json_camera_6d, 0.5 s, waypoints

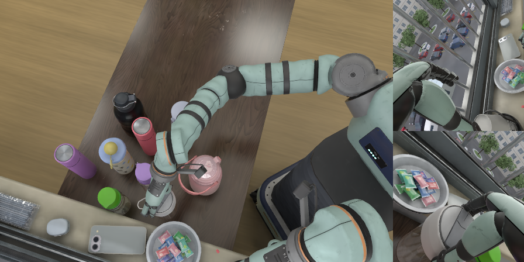R -94 182 833, 1 36 93, -56 78 -29, 71, tips 13 -3 105, 18 82 106, 3 81 105. L 109 228 565, 1 36 93, 88 -44 16, 81, tips 13 10 103, 18 -89 104, 3 -90 105. Camera 1852, -1 -36 -93
{"right": {"position": [-0.094, 0.182, 0.833], "rotation": [0.830, 0.515, -0.211, -0.557, 0.777, -0.294], "gripper": 0.071, "thumb": [0.013, -0.003, 0.105], "index": [0.018, 0.082, 0.106], "middle": [0.003, 0.081, 0.105]}, "left": {"position": [0.109, 0.228, 0.565], "rotation": [-0.468, -0.822, 0.325, 0.884, -0.441, 0.156], "gripper": 0.081, "thumb": [0.013, 0.010, 0.103], "index": [0.018, -0.089, 0.104], "middle": [0.003, -0.090, 0.105]}}

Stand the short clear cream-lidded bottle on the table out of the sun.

{"right": {"position": [-0.093, 0.137, 0.729], "rotation": [0.830, 0.516, -0.210, -0.557, 0.776, -0.295], "gripper": 0.056, "thumb": [0.012, 0.027, 0.105], "index": [0.017, 0.066, 0.108], "middle": [0.004, 0.067, 0.104]}, "left": {"position": [0.110, 0.228, 0.565], "rotation": [-0.468, -0.823, 0.324, 0.884, -0.440, 0.158], "gripper": 0.081, "thumb": [0.013, 0.010, 0.103], "index": [0.018, -0.089, 0.104], "middle": [0.003, -0.090, 0.105]}}
